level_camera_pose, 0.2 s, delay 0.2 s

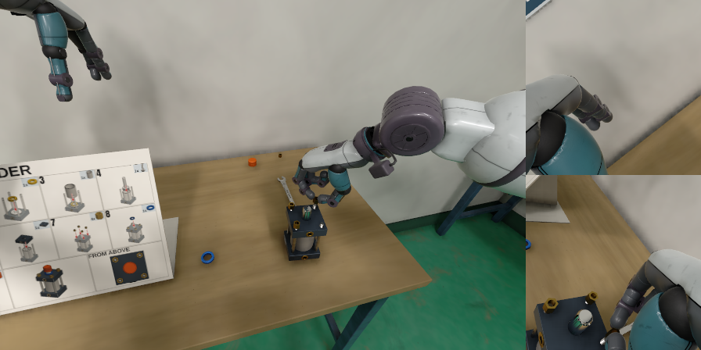R 125 370 383, 0 100 0, -77 0 63, 0, tips 24 43 133, 27 70 136, 9 56 79. L -360 128 476, 0 100 0, 9 0 -100, 119, tips 21 14 152, 30 -130 154, 6 -130 154. Base. Camera 1362, 0 61 79, 100 0 0
R531593346500600500423500563000t500500500i500500500m500500500 L410532369500600500509500400119t500500500i500500500m500500500 B500500500

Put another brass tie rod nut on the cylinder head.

R531595346500600500423500563000t501509496i501491495
